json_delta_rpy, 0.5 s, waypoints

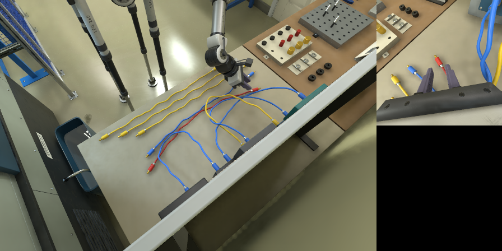R 772 263 51, 43 56 -71, 80 -60 0, 30. Base. Camera 1066 -259 769, -35 24 -90, 58 82 -1

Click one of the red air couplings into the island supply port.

{"arm": {"position": {"x": 22.0, "y": 27.6, "z": -26.6}, "rotation": {"roll": 0.0, "pitch": 0.2, "yaw": 5.3}}, "base": {"forward": 0.0, "left": -0.3, "turn_left": 0.0}}
